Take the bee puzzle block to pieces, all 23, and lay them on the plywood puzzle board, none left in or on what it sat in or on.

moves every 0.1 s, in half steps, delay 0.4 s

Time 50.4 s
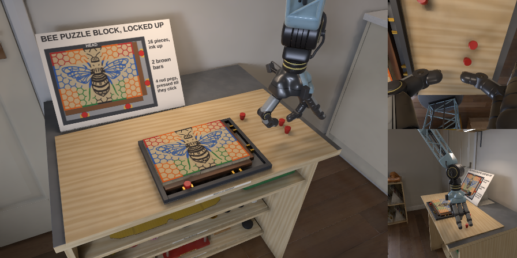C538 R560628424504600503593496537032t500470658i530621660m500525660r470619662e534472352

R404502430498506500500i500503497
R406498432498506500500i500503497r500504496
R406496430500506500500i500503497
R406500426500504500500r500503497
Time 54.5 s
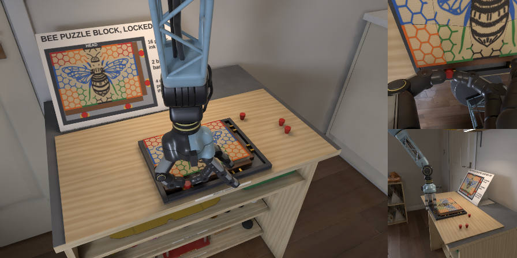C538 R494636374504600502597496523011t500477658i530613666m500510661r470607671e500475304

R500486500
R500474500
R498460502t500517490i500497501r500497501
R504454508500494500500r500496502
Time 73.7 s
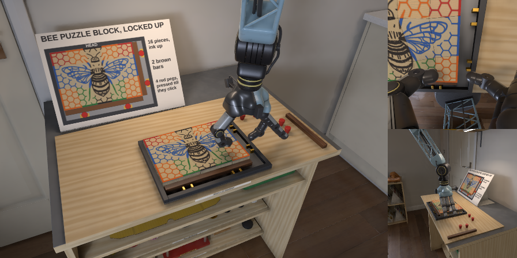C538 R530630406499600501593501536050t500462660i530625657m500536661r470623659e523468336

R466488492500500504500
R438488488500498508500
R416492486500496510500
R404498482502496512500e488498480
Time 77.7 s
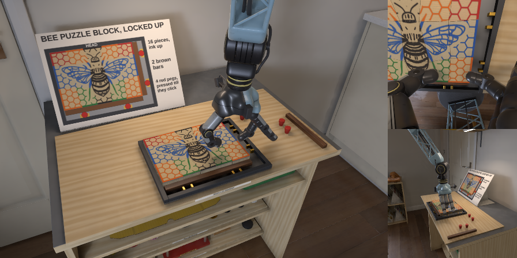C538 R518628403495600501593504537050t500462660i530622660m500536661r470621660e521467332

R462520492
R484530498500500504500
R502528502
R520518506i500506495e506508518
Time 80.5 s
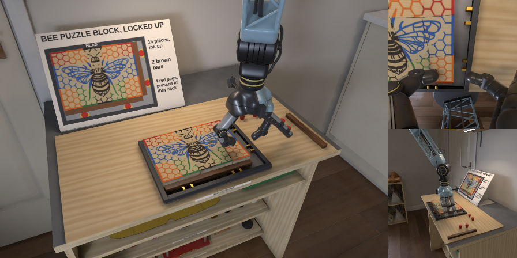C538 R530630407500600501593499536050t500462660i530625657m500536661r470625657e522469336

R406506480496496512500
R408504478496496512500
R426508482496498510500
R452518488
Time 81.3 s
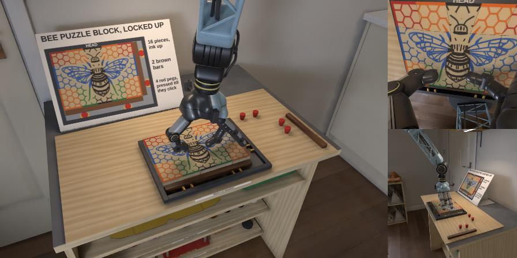C538 R497629399488599495591513539050t500462660i530625657m500536661r470625657e516471330

R536512512r500497503
R538508514i500497503r500496504
R528504508
R516498504i500496503r500495505
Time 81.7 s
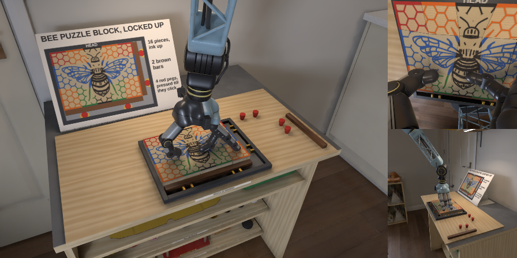C538 R494633398489599496591511539050t500462660i530627655m500536661r470627654e513474331

R520488502496500506500
R534478506498502504500r500495504
R564482516502504498500
R588488522504504492500i500501499r500501499e514490508
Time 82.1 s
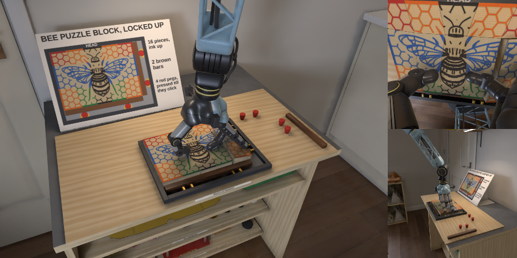C538 R500634401490599496591510539050t500462660i530627655m500536661r470627654e515473333

R602498522504504488500r500503497
R602502520504504486500
R590502516504504488500i500501500
R566496514504502490500
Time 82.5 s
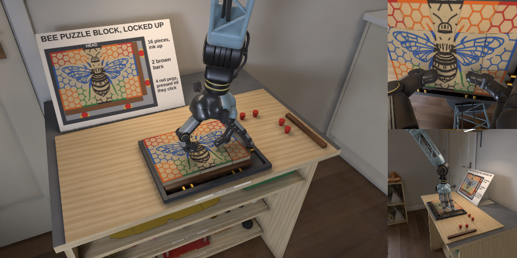C538 R507630402490599497592510538050t500462660i530623658m500536661r470621660e519470334

R534496506502502494500
R512498502
hold
hold
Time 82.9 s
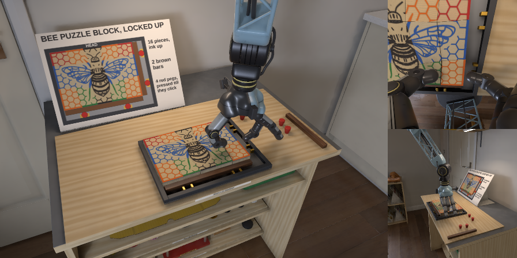C538 R527631407498600500593502536050t500462660i530625656m500536661r470624657e521470337

R484492496
R464488490498498504500
R436488484498496506500
R418494482496496510500
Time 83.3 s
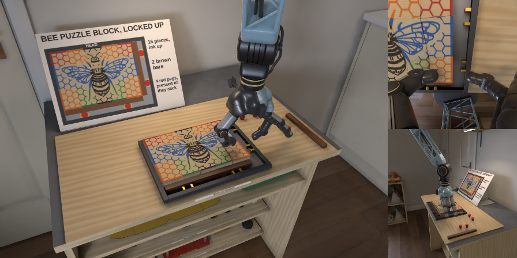C538 R531630407500600500594500535050t500462660i530625657m500536661r470624657e522470337

R404498480496498510500
R402498480496498512500
R404496478496496512500e484506484
R412498476496496512500
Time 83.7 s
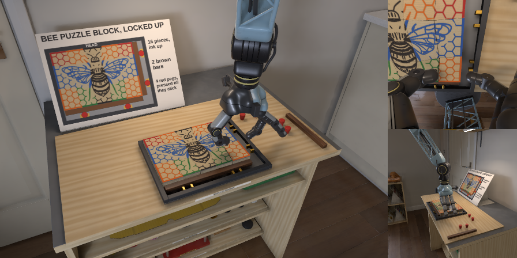C538 R525628406498600500593502536050t500462660i530625657m500536661r470624657e521469334

R430508478496496510500
R452518486
R476532498498500504500
R490538500
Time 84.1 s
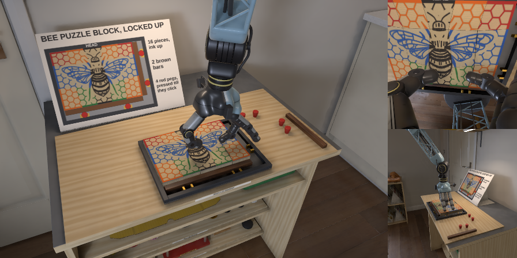C538 R506628401491600497592509538050t500462660i530625657m500536661r470624657e518469331

R510530504
R524518504
R536514508
R538510508r500498502
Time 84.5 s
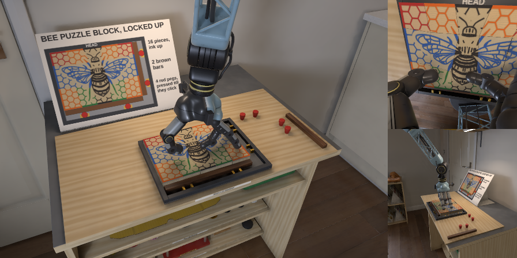C538 R494631398487599495591514540050t500462660i530625657m500536661r470624657e515472331

R526504506i500497503
R514498502
R518490502496502506500i500496503
R532482504498502504500r500497503
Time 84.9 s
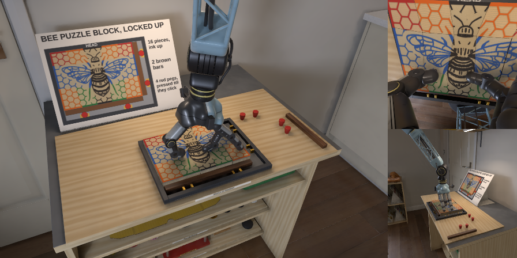C538 R497634399490599496591511540050t500462660i530627655m500536661r470627654e514474331

R562482510500504498500r500498503
R588488516504504492500i500501499r500499501
R602494522504504486500
R604494524504504486500r500500499e504500506
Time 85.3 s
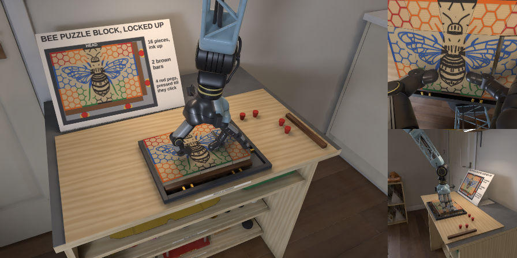C538 R501633400489599496591511540050t500462660i530626656m500536661r470626655e516472333

R590496524504504488500r500505496e502502506
R570496518504504490500r500505496
R540498510
Rr500502498
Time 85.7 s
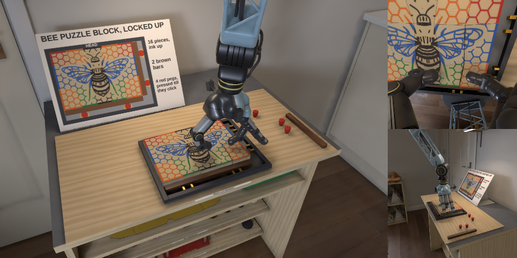C538 R517630403494600498592506537050t500462660i530624657m500536661r470622660e521469335

hold
hold
hold
R484494496
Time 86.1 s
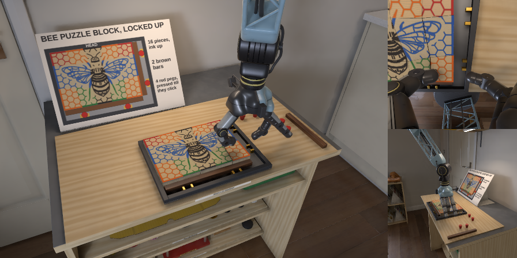C538 R532629407500600500594500535050t500462660i530624657m500536661r470624657e522469336

R464490494498498502500
R436490488498496506500
R418494484496496510500
R406500476496496512500
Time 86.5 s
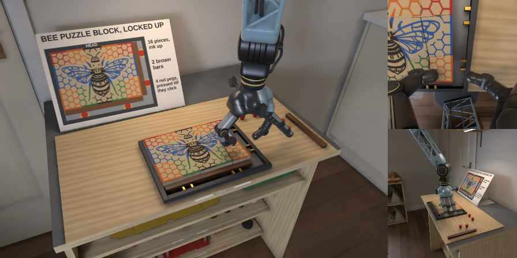C538 R532630407500600500594500535050t500462660i530624657m500536661r470625657e522469336

R404504476496498512500
R404504478496498512500
R410504480496496512500
R426510484496496510500
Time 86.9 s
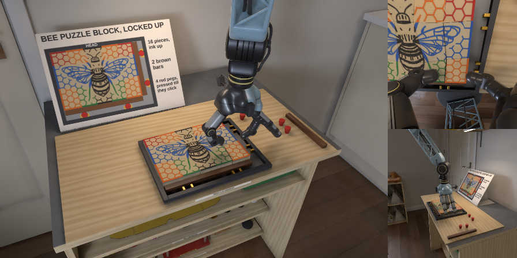C538 R520628405497600499593503537050t500462660i530624657m500536661r470625657e520469333

R452520488
R476534494498500504500
R494540496e490524518
R512530502i500499502
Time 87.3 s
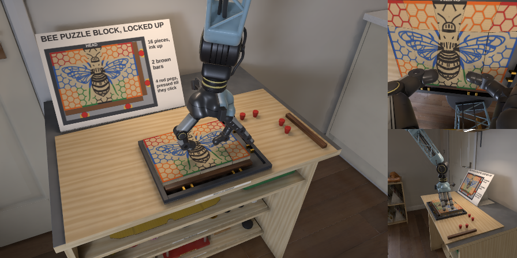C538 R501629400489599496592511539050t500462660i530624657m500536661r470625657e517470331

R522524504i500498502r500497503
R536518508r500495504
R538514508i500495505m500502502r500494505
R526508504m500503502r500494506
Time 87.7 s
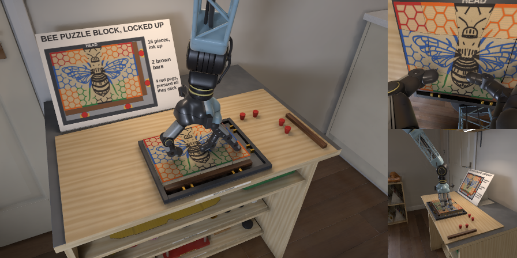C538 R495633398488599495591513539050t500462660i530627654m500536661r470627654e514474331

R516502502i500494506m500504502r500495505
R518490502496502510500m500504502
R534480506498502506500i500493506m500504502
R562480512500504500500i500495505m500501500r500496503
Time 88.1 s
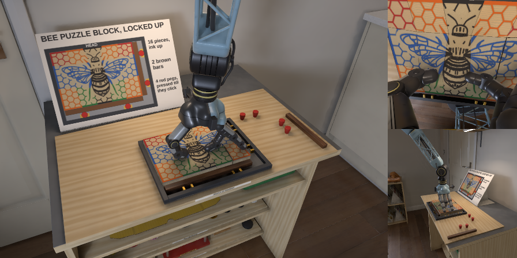C538 R499634400491600497591509540048t500462659i530628653m500533660r470628653e513474331

R590484520502504492500i500500499m500499499r500501499
R602490520504506488500i500503497r500504496
R600494518504504488500r500505496
R582498514504504488500i500503498r500505496
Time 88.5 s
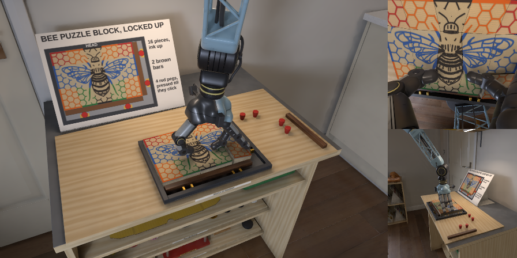C538 R503632401490599497591511539052t500462659i530623659m500537662r470622659e517472333

R564500512502502490500r500505496
R532500506502502494500
hold
R502500500r500502498
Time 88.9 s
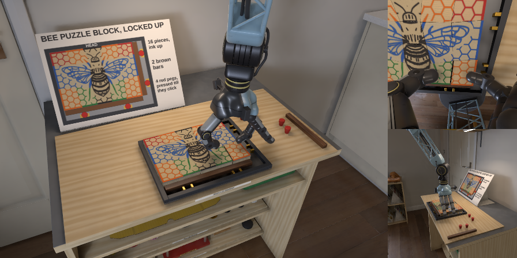C538 R522630404496600499593504537051t500462660i530623658m500536662r470620661e521469335

Rr500502498
hold
R492496500
R476490496500498502500e492498486
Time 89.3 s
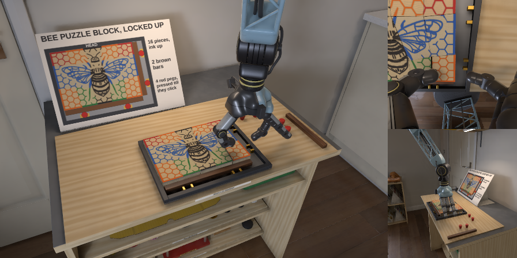C538 R531630406500600501594500535051t500462659i530625657m500536662r470623659e522469336

R454486492500498506500r500503497e492494480
R430488486500498510500
R410494482500498512500
R404500478500496514500
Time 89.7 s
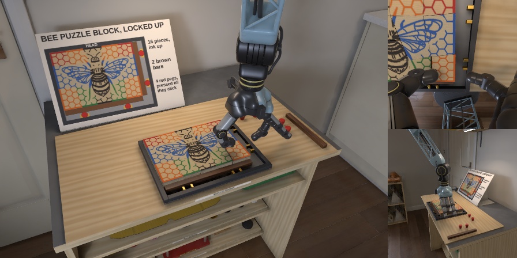C538 R530630406501600501594499535051t500462659i530625657m500536662r470623659e521469335

R404504478502496514500
R406504478502496514500
R414508482500498512500
R436510488500498510500
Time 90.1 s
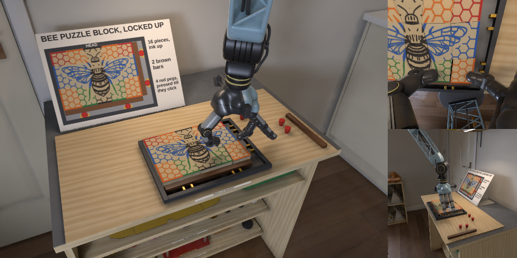C538 R517628404495600501593504537051t500462659i530625657m500536662r470622659e520468331

R466522494
R488536496
R508538500
R522526504r500503497
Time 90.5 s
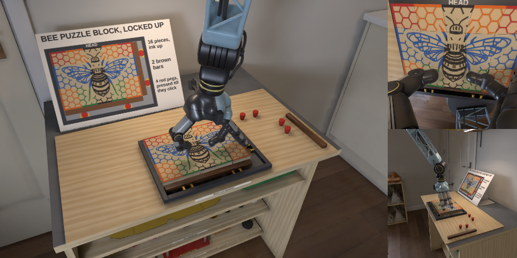C538 R498629399487599501591512539051t500462659i530625657m500536662r470622659e518468329

R534518506i500499501
R538514510e538494542
R532508508i500499501m500500501e538492542
R518504504m500501501e536490536
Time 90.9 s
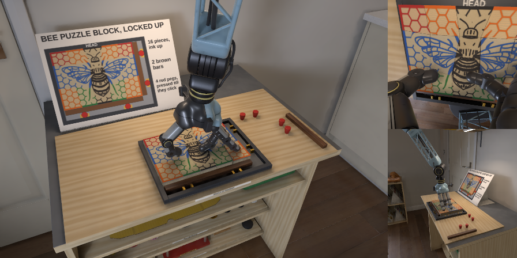C538 R494633398487599502591512539051t500462659i530625657m500536662r470627654e515471330

R516496504r500498502e534486528
R524484506496502506500
R550480512496502502500i500500499r500498502
R582484518498504494500i500500499r500499501
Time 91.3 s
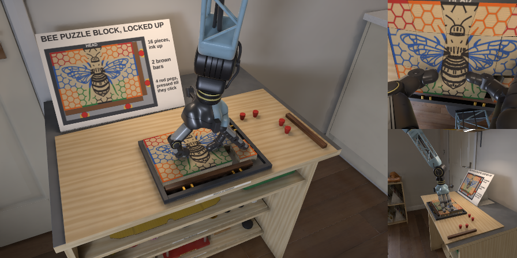C538 R500634400488599503591510540050t500462659i530625656m500535661r470629653e516471331

R606492522498504488500i500501499r500499500
R606496520498504484500
R594496518498504484500i500503497r500501499
R574496514500504486500i500504497r500505496
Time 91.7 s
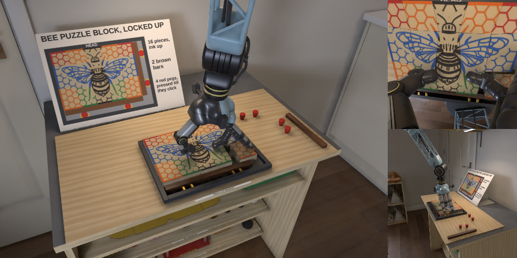C538 R505631401488599502591511539051t500462659i530624658m500536662r470625656e519469333

R548498508500502490500r500505496
R522500504i500503497
Ri500501499
R500500500
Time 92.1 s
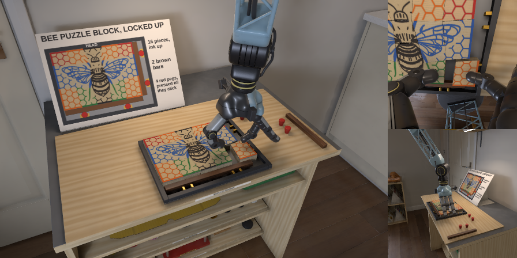C538 R525630405497600501593503536051t500462660i530622659m500536662r470621661e522469335

hold
R500502498
R496518498
R494532496
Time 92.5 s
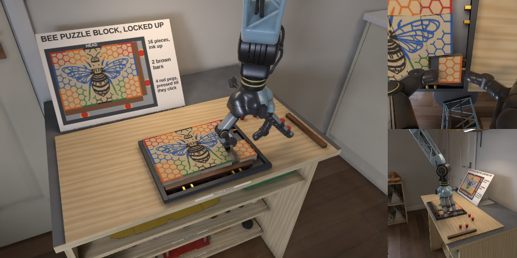C538 R532630407501600501593499535051t500462660i530625657m500536662r470624658e522469336

R496532498
R500520502
R500508502
hold
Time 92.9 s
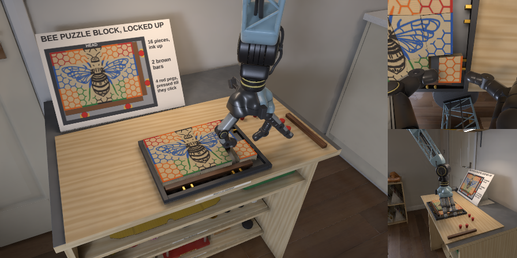C538 R532631406501600501593499536051t500462660i530625657m500536662r470624658e521470336

hold
hold
Rt500503498m500496498r500501499
Rt500505498m500495498
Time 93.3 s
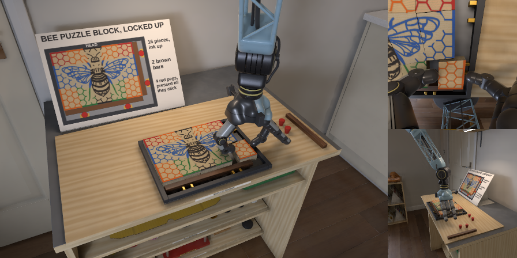C538 R531636406501600501593499536050t500462659i530625657m500536662r470624658e520473339

hold
Rt500503500m500496500
Rt500497501m500495500
Rt500499501m500496499
Rt500506498i500494505m500488494r500499501
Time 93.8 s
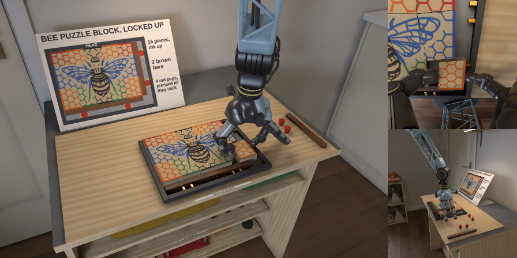C538 R531636406501600501593499536046t500464658i530625657m500533661r470623659e520473339

Rt500514495i500493506m500481490r500495504
Rt500516494i500493506m500478489r500491507
Rt500516493i500492506m500477489r500491507
Rt500516492i500492506r500492506
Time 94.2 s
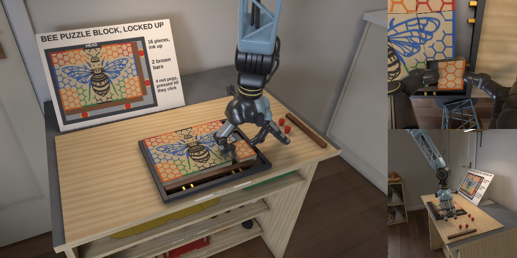C538 R531636406501600501593499536043t500464659i530625657m500529660r470623659e520473339

Ri500492506r500492505
Ri500492505r500492505
Ri500492505r500493504
R502488498i500493504r500493504
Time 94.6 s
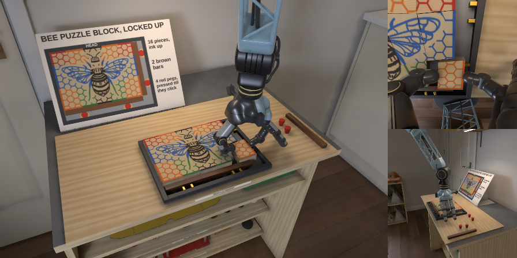C538 R531636406501600501593499536042t500464659i530615665m500529660r470614666e520473339

R502476498i500492504r500494503
R500462500r500495503
R500454502i500495503r500496502e500480474
R510450504i500495502r500496502e506476474
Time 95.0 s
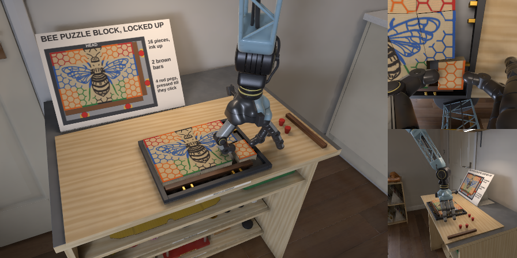C538 R531636406501600501593499536042t500464659i530606671m500530660r470605672e520473339

R526454504
R562470512
R592488520500500498500
R610500526
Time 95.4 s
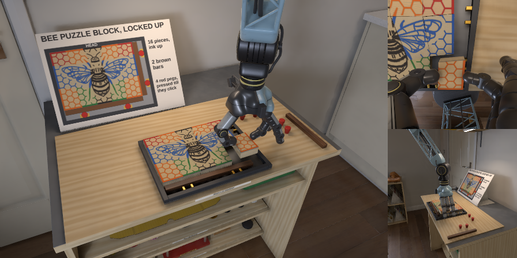C538 R531628406501600501593499536042t500464659i530599675m500530660r470599675e521469335

R612502530500500498500
R610500528
R606500526500500498500
R592512522
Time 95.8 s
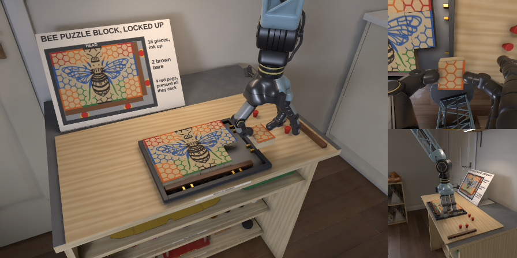C538 R545623409502600501593498536042t500464659i530595676m500530660r470597676e527464336

R574530520e526522546
R546550512500502498500e512534546
R522560506
R504552502502500498500
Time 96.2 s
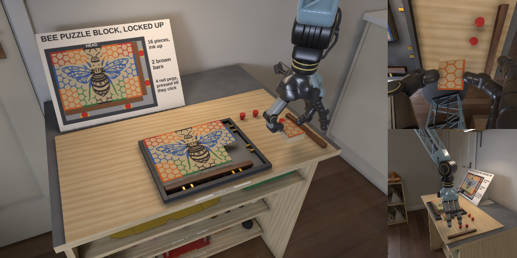C538 R566623415502600501593498536042t500464659i530595676m500530660r470597676e538464345

R500538500
R500518500
hold
hold
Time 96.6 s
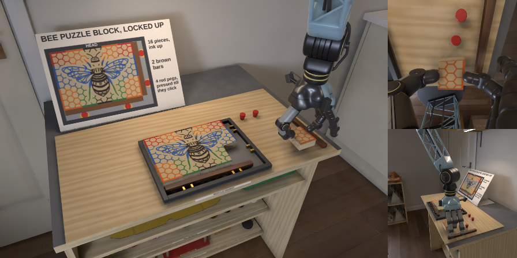C538 R575633417503600501594497535042t500464659i530595676m500530660r470597676e542470355

R500502500t500512495m500482492r500499500
R500502498t500504498m500493498
Rt500500501m500500501r500501500
R500498498t500499501m500501500r500501500
